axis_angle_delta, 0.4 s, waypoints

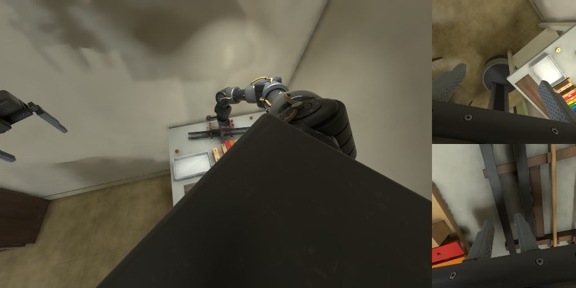R 453 -518 47, 0 0 -100, 75 -67 0, 32. L 589 102 503, 0 0 -100, 0 -100 0, 110. Base. Head -49 57. Camera 96 -53 819, 36 -41 -84, -75 -66 0

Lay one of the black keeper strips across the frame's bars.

right position: 0.0 0.0 -0.4; gripper: 2.8
base: 0.0 0.0 0.0
head: 0.1 0.0
